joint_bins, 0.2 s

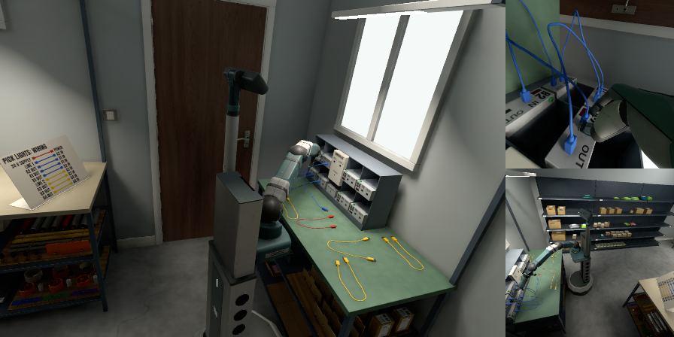R joints -36 57 51 10 -71, 757 483 232, 84 -9 -54, 7 100 -6, 2, tips 17 35 124, 16 59 126, 7 45 63. Torso joints 637. Base. Camera -506 -831 918, 44 79 -41, 89 -45 10

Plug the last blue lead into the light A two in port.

129 130 127 128 128 0 128 128 128 128 128 128 128 128 128 128 128 128 128
